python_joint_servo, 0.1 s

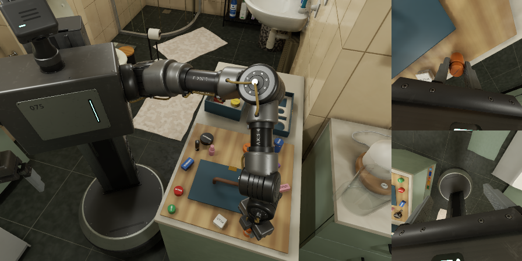R joints 131 19 -85 121 -84 43 -164, 371 -110 330, 0 0 -100, 0 -100 0, 110. L joints -61 135 29 92 -50 19 52, 527 472 46, 0 0 -100, 99 16 0, 31. Torso joints 644. Camera 741 224 868, -62 18 -77, 28 96 0
right.servo_j([2.291, 0.339, -1.489, 2.112, -1.461, 0.744, -2.868])
right.gripper.move(0.110)
left.servo_j([-1.068, 2.354, 0.510, 1.606, -0.871, 0.324, 0.906])
left.gripper.move(0.031)
torso.move(0.644)

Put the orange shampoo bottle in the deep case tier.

right.servo_j([2.291, 0.340, -1.489, 2.113, -1.460, 0.744, -2.867])
left.servo_j([-1.057, 2.354, 0.509, 1.609, -0.877, 0.329, 0.905])
left.gripper.move(0.000)
